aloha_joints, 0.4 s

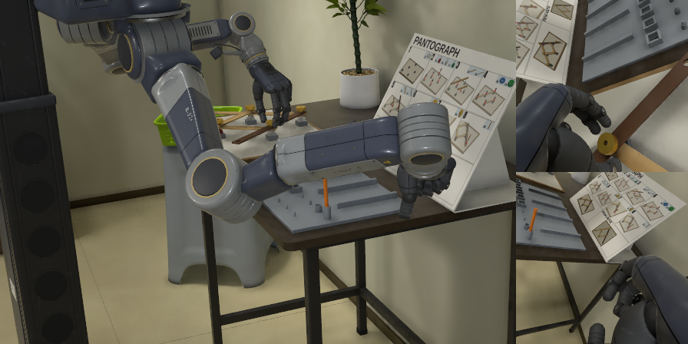R joints 87 59 -44 58 93 -109 -73, 359 -522 134, 6 30 -95, 70 67 26, 16, tips 18 25 107, 17 69 107, 6 43 74, -10 40 66, -22 39 60. L joints 57 66 -76 70 97 -79 -69, 518 270 65, 0 0 -100, -24 97 0, 36, tips 15 -22 124, 23 -73 125, 6 -73 125, -10 -40 66, -22 -39 60. Torso joints 502. Base. Camera -366 -1539 629, 40 86 -33, 90 -44 -6
[0.994, 1.151, -1.332, 1.222, 1.692, -1.386, -1.209, 0.38, 0.015, -0.022, 0.124, 0.023, -0.073, 0.125, 0.006, -0.073, 0.125, -0.010, -0.040, 0.066, -0.022, -0.039, 0.060, 1.514, 1.036, -0.762, 1.015, 1.628, -1.909, -1.279, 0.17, 0.018, 0.025, 0.107, 0.017, 0.069, 0.107, 0.006, 0.043, 0.074, -0.010, 0.040, 0.066, -0.022, 0.039, 0.060, 0.502, 0.000, 0.000, 0.000]

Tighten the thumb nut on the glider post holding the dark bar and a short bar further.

[1.144, 1.110, -1.415, 1.469, 1.485, -1.135, -0.675, 0.37, 0.015, -0.022, 0.124, 0.023, -0.072, 0.125, 0.006, -0.073, 0.125, -0.009, -0.041, 0.065, -0.022, -0.039, 0.060, 1.512, 1.037, -0.763, 1.014, 1.627, -1.908, -1.278, 0.17, 0.018, 0.025, 0.107, 0.017, 0.068, 0.108, 0.006, 0.043, 0.074, -0.010, 0.040, 0.065, -0.021, 0.039, 0.060, 0.502, 0.000, 0.000, 0.000]
